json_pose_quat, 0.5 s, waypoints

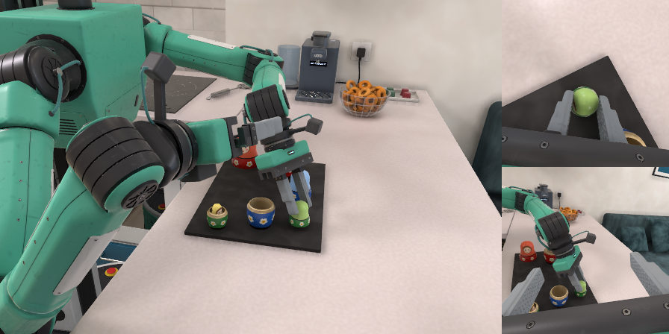R 484 -406 1130, 44 89 -14, 87 -38 31, 110. L 585 -226 907, 38 -32 -87, -65 -76 0, 30. Camera 561 -927 1336, -10 89 -45, 99 12 2
{"right": {"position": [0.484, -0.406, 1.130], "rotation": [0.253, -0.571, -0.495, -0.604], "gripper": 0.110}, "left": {"position": [0.585, -0.226, 0.907], "rotation": [0.090, 0.907, -0.333, 0.241], "gripper": 0.030}}

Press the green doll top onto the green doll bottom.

{"left": {"position": [0.535, -0.228, 0.967], "rotation": [0.089, 0.906, -0.337, 0.241], "gripper": 0.021}}
